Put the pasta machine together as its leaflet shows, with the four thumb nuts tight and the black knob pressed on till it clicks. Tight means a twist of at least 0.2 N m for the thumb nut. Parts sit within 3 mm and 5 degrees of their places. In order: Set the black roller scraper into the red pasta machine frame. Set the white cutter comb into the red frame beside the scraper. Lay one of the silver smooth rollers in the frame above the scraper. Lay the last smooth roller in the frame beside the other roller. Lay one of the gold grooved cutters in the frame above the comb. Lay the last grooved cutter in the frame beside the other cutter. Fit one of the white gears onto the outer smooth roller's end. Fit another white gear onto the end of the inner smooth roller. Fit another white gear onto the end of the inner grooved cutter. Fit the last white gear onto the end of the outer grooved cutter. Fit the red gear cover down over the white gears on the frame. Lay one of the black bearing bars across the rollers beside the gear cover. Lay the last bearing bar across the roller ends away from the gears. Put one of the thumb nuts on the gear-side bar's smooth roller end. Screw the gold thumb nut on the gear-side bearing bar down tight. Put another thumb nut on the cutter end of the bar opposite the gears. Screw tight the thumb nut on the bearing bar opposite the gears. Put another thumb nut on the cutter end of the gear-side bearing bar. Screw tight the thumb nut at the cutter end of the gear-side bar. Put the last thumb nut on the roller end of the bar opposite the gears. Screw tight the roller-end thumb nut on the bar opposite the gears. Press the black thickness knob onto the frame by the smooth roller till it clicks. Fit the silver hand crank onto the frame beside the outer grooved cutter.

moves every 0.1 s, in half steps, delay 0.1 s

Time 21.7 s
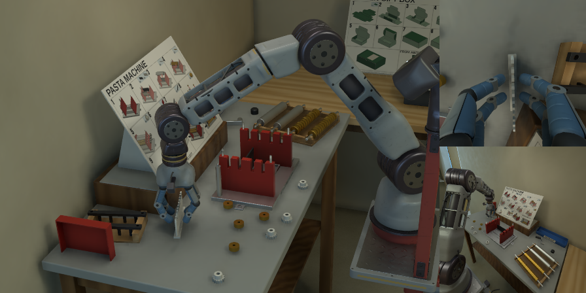C527 R464734612500600500400500504021t519482647i518519646m482518647r482481646e549634629

Rt500505500i500496500m500495500r500504500
Rt500505500i500496500m500495500r500504500
Rt500505500i500496500m500495500r500504500
Rt500505500i500496500m500494500r500504500
Rt500505500i500495500m500494500r500504500
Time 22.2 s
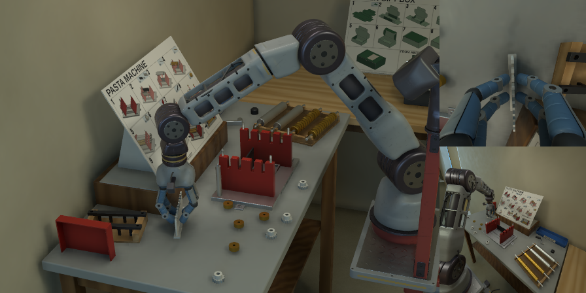C527 R464734612500600500400500504006t519490647i518512646m482510647r482488646e549634629

Rt500505500i500495500m500494500r500504500
Rt500501499i500498500m500498499r500504500
Rt500504498i500495498m500494497r500504498
Rt500509495i500488494m500487493r500511494
Rt500514494i500481491m500480490r500518491
Rt500514493i500481490m500480489r500518491
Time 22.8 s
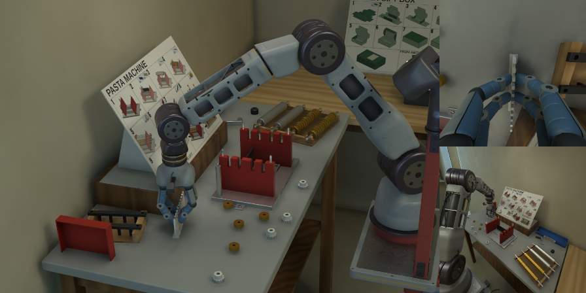C527 R464734612500600500400500504000t519493647i518509646m482507647r482491646e549634629

R500496500
R500480500m500481490
R500458500
R505436504499502498500
R512422509498504497500
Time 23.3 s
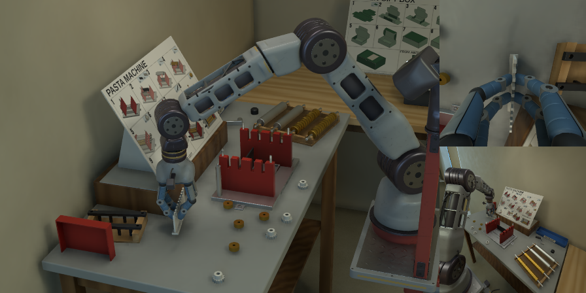C527 R464728612500600500400500504000t519494646i518509646m482506646r482491646e551632630

R530418524498506497500
R546420540498506497500
R559424551500506496500
R563428554500506496500
R565432553499508494500
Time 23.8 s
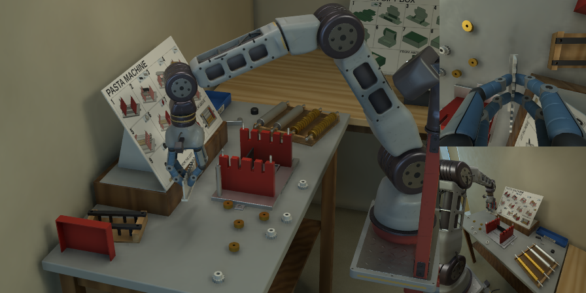C527 R474707621503600499400503509000t519494646i518509646m482506646r482491646e566623636

R563432554499508494500
R563432554500506496500
R564432555500506496500
R564432555499506494500
R563432554499506494500
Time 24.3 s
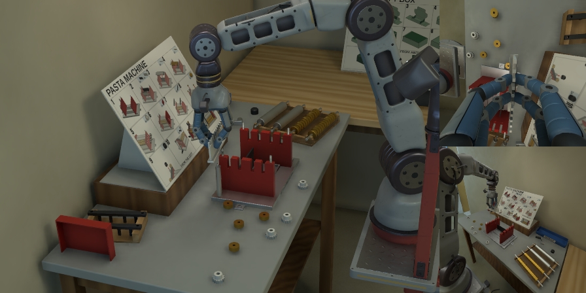C527 R490691634506600497401506515000t519494646i518509646m482506646r482491646e580618640

R563432554500508496500
R563432554500508496500
R566434554499508494500
R567442556499508494500
R568470558499510494500
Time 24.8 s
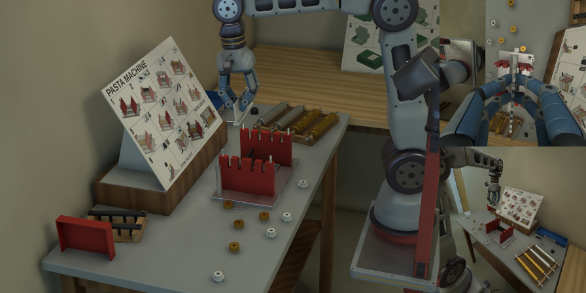C527 R508672649510599495403511522000t519494646i518509646m482506646r482491646e597614643

R564506555498510492500
R544552540498510492500
R521588520500510493500
R507606508500508493500
R501608502500506496500
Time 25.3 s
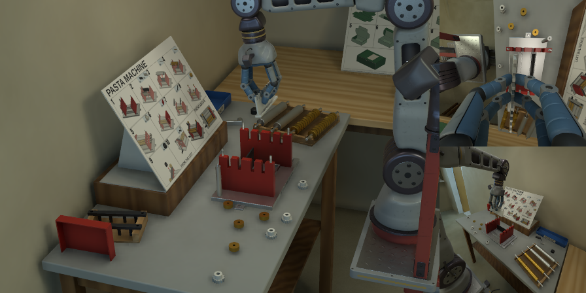C527 R520682659515599492406517530000t519494646i518509646m482506646r482491646e602614644

R500608500498504497500
R500608500499504498500
R500606500
R500604500
R500594500
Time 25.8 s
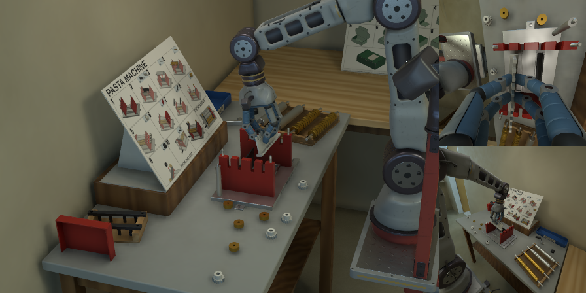C527 R520710659517598490408519533000t519494646i518509646m482506646r482491646e594615645

R500580500
R500558500
R500538500
R500518500
hold
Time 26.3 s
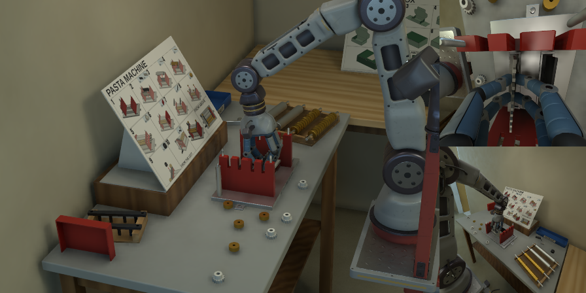C527 R520727659517598490408519533000t519494646i518509646m482506646r482491646e588616647

hold
R500500500
R500504500498492501500
R500508500497484502500
R500508500498486501500
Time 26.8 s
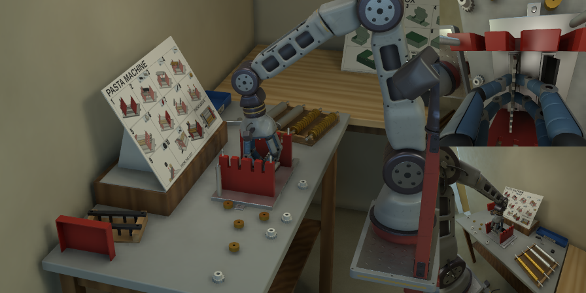C527 R520728659517598490406519530000t519494646i518509646m482506646r482491646e588616647

R498508501
R498506504
R497504506501500502500i500481490m500482491r500518491
R498504504506500506500
R502504499508500509500
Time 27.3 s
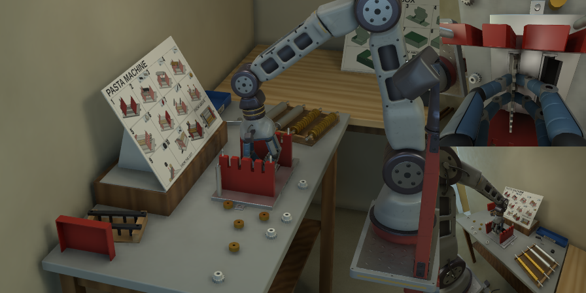C527 R519730660515598492405517526000t519494646i518509646m482506646r482491646e587616647

R504504495509500516500
R507504496509500520500
R509506495508500518500
R509506495506500515500
R505506497503500510500
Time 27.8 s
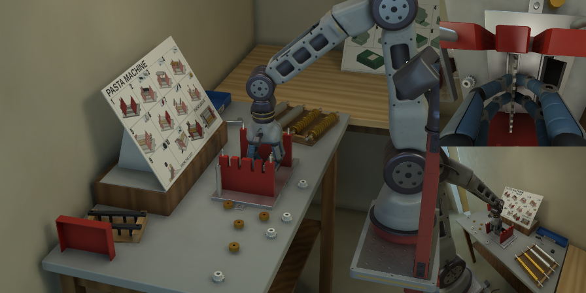C527 R521731659502600499404503527000t519494646i518509646m482506646r482491646e595615645

hold
hold
R500500500500500500500
hold
hold
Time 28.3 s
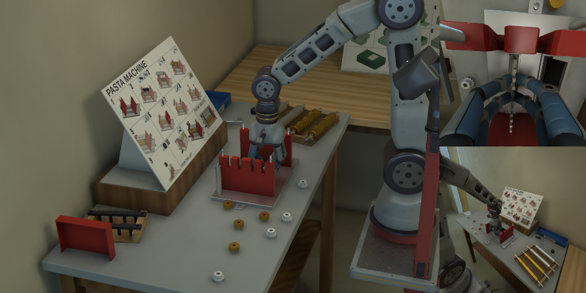C527 R521731659499600500404499527000t519494646i518509646m482506646r482491646e598614644

hold
Rt500512494i500482491m500483492r500517492
Rt500506497i500491496m500492496r500509496
Rt500499500i500499500m500499500r500501500
Ri500501500m500501500r500499500
hold
Rt500500499i500501500m500501500r500500499
Rt500499500i500501500m500501500r500499500
Rt500494500i500505500m500506500r500495500
Rt500489500i500509500m500510499r500489500
Rt500488500i500511500m500512500r500488501
